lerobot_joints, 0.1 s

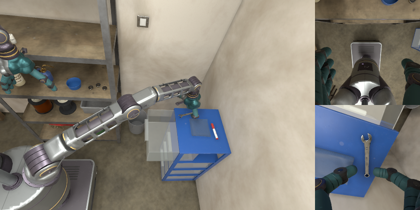R joints 53 51 -21 29 5 70 -80, 486 -1071 930, 7 -22 -97, 96 28 0, 43, tips 0 -44 221, 37 164 206, 0 27 211, -37 164 206. L joints -39 10 0 108 -16 75 135, 452 -24 1184, 0 0 -100, 0 -100 0, 202, tips 0 120 232, 37 -117 234, 0 -117 234, -37 -117 234. Torso joints 5. Camera -264 -627 2049, 57 -13 -81, -5 -99 13
{"right_j1.pos": 52.9, "right_j2.pos": 51.3, "right_j3.pos": -21.2, "right_j4.pos": 29.3, "right_j5.pos": 5.4, "right_j6.pos": 69.6, "right_j7.pos": -79.5, "right_grip.pos": 21, "right_thumb_x.pos": 0.0, "right_thumb_y.pos": -44.2, "right_thumb_z.pos": 220.6, "right_index_x.pos": 36.8, "right_index_y.pos": 164.0, "right_index_z.pos": 206.4, "right_middle_x.pos": 0.0, "right_middle_y.pos": 27.3, "right_middle_z.pos": 210.6, "right_ring_x.pos": -36.8, "right_ring_y.pos": 164.0, "right_ring_z.pos": 206.4, "left_j1.pos": -38.7, "left_j2.pos": 10.4, "left_j3.pos": 0.1, "left_j4.pos": 108.3, "left_j5.pos": -16.1, "left_j6.pos": 74.7, "left_j7.pos": 134.9, "left_grip.pos": 100, "left_thumb_x.pos": 0.0, "left_thumb_y.pos": 119.6, "left_thumb_z.pos": 231.8, "left_index_x.pos": 36.8, "left_index_y.pos": -116.9, "left_index_z.pos": 234.5, "left_middle_x.pos": 0.0, "left_middle_y.pos": -116.9, "left_middle_z.pos": 234.5, "left_ring_x.pos": -36.8, "left_ring_y.pos": -116.9, "left_ring_z.pos": 234.5, "t1.pos": 5.3}

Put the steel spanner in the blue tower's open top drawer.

{"right_j1.pos": 53.0, "right_j2.pos": 51.4, "right_j3.pos": -21.2, "right_j4.pos": 29.2, "right_j5.pos": 5.4, "right_j6.pos": 69.7, "right_j7.pos": -79.5, "right_grip.pos": 18, "right_thumb_x.pos": 0.0, "right_thumb_y.pos": -34.2, "right_thumb_z.pos": 207.6, "right_index_x.pos": 36.9, "right_index_y.pos": 164.1, "right_index_z.pos": 206.3, "right_middle_x.pos": 0.0, "right_middle_y.pos": 27.0, "right_middle_z.pos": 211.1, "right_ring_x.pos": -36.9, "right_ring_y.pos": 164.1, "right_ring_z.pos": 206.3, "left_j1.pos": -38.7, "left_j2.pos": 10.4, "left_j3.pos": 0.1, "left_j4.pos": 108.3, "left_j5.pos": -16.1, "left_j6.pos": 74.7, "left_j7.pos": 134.9, "left_grip.pos": 100, "left_thumb_x.pos": 0.0, "left_thumb_y.pos": 119.6, "left_thumb_z.pos": 231.8, "left_index_x.pos": 36.8, "left_index_y.pos": -116.9, "left_index_z.pos": 234.5, "left_middle_x.pos": 0.0, "left_middle_y.pos": -116.9, "left_middle_z.pos": 234.5, "left_ring_x.pos": -36.8, "left_ring_y.pos": -116.9, "left_ring_z.pos": 234.5, "t1.pos": 5.3}
